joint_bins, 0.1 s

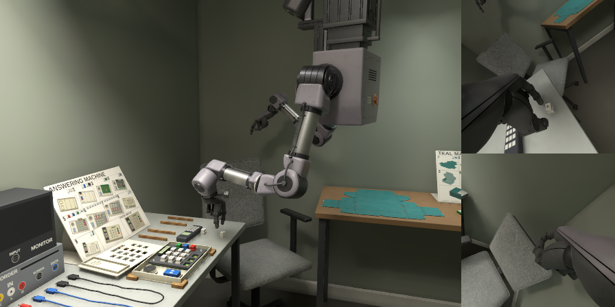R joints 34 28 99 28 -94 4, 592 -425 369, 0 0 -100, 100 0 0, 0, tips 33 78 94, 26 110 121, 5 40 64, -11 37 59, -27 36 54. L joints 3 14 96 50 -86 -71, 418 249 68, 0 -2 -100, -28 96 -2, 15, tips 15 -25 125, 22 -67 126, 5 -43 74, -11 -40 66, -27 -38 59. Torso joints 730. Base. Camera -374 1344 543, 55 -82 -14, -83 -56 -1

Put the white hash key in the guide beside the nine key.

128 128 128 128 128 128 0 128 128 128 128 128 128 128 128 128 128 128 128 128 128 128 130 122 122 123 129 124 38 128 128 128 128 128 128 128 128 128 128 128 128 128 128 128 128 128 128 128
